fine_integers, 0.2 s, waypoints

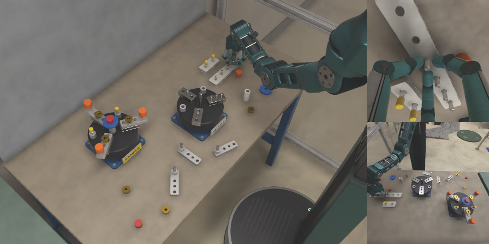R 502 -381 36, 0 0 -100, -38 92 0, 17, tips 0 -17 152, 15 9 152, -15 8 152. Camera 120 824 1221, 28 -53 -80, -88 -48 1
50245,-38137,3628,-6094,30800,-61,1726,0,-1694,15222,1481,855,15212,-1450,837,15214

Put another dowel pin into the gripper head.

50227,-38171,3659,-6097,30802,-61,434,0,-908,15227,856,525,15229,-829,510,15234
